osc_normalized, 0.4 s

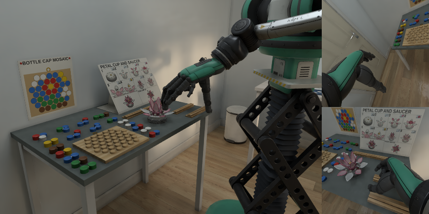R 331 -371 123, 38 44 -81, 75 -66 0, 32, tips 15 14 125, 15 79 126, 7 43 74, -9 40 66, -21 39 59. L 415 292 277, 14 1 -99, -99 -4 -14, 96, tips 15 12 123, 21 -106 124, 4 -106 125, -13 -107 122, -28 -104 102. Base. Camera 509 880 476, -4 -95 -32, -100 4 1

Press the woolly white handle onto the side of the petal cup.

done
